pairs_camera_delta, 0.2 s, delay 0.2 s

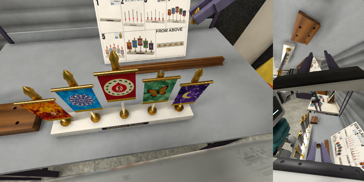R 148 -186 310, -74 43 52, -8 -82 57, 17. L -472 -35 374, 45 2 89, -75 -54 38, 51. Base. Head -10 55. Camera 449, 0 -57 -82

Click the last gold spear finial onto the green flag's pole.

R: position x=-56 y=+34 z=-49 rotation rx=-0.1 ry=-9.1 rz=-12.7 grip=-16 | L: position x=+0 y=+0 z=+0 | base forward=+0 left=+0 turn_left=+0.0
